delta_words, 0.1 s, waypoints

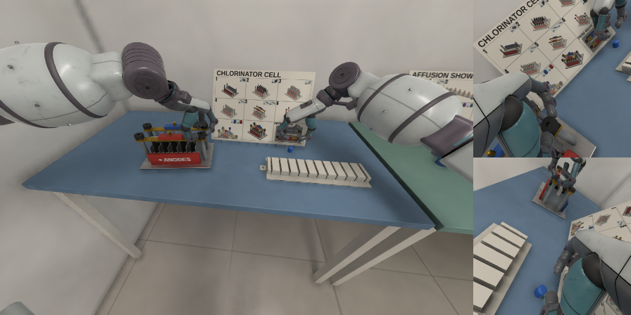R 227 360 530, 0 100 0, -99 0 17, 19, tips 25 31 133, 25 86 135, 9 54 93. L -124 303 466, 0 100 -1, -45 -1 -89, 8, tips 15 -37 133, 36 -76 135, 9 -56 87. Camera 416, 0 65 76, 100 0 0

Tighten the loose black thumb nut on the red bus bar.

R left 1 up 1 cw 1 open 1t500500500i500500500m500500500 L away 1 close 8t495497500i505503500m500500500
